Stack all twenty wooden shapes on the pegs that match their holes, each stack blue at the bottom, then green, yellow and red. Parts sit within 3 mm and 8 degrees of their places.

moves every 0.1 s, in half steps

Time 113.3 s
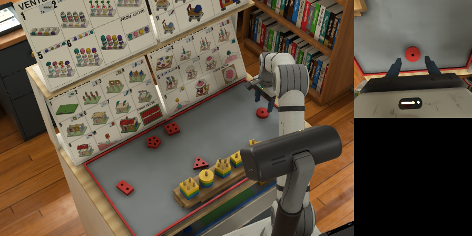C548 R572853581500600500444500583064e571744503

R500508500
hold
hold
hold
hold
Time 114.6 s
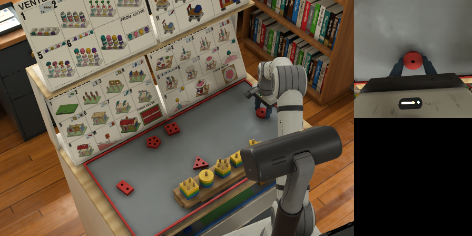C548 R572863581500600500443500582050e571749507

hold
R500500500500500500496
R500496500
R500486498
R498466496
R492444488
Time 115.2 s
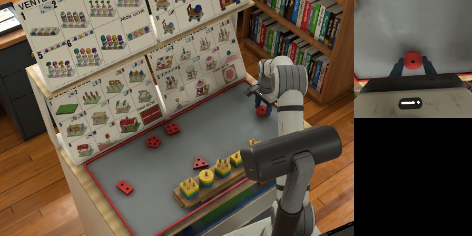C548 R571859581500600500443500582050e571747505

R477420470
R463408451
R447418429
R436440413
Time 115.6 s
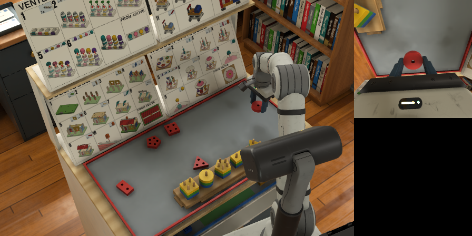C548 R562841568500600501443500582050e567735492

R428464401
R426480395
R424492393
R424498395
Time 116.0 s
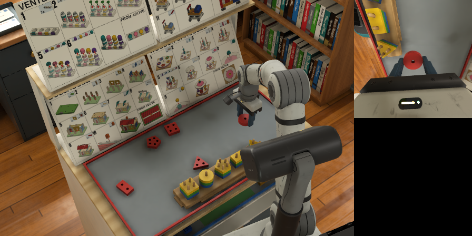C548 R547838546501600501443500582050e562724475

R422500395
R422500397
R422500397
R424500395
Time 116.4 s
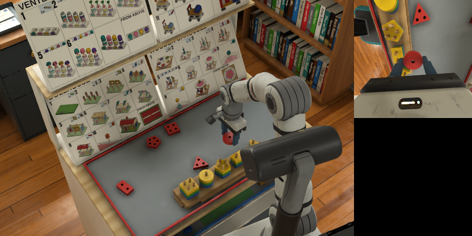C548 R531837524501600501443500582050e558719460

R424502395
R424504397
R424506401
R430510411
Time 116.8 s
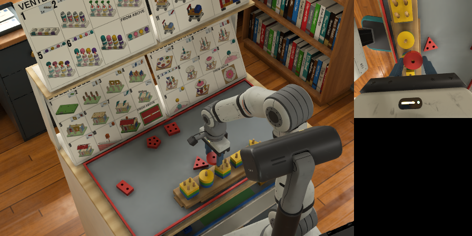C548 R515838502501600501443500582050e556716449

R451512435
R471514461
R486510482
hold
